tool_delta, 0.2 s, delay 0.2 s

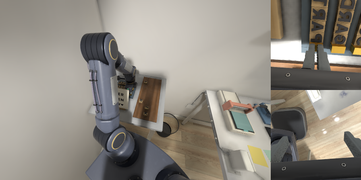R 530 249 -60, 0 100 0, 81 0 -59, 110. L -36 635 476, 0 100 0, 25 0 97, 4. Base. Head 36 52. Camera 1483, 0 79 62, 100 0 0

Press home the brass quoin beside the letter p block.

R499501500 L500499511500500500503 B500500500 E499500
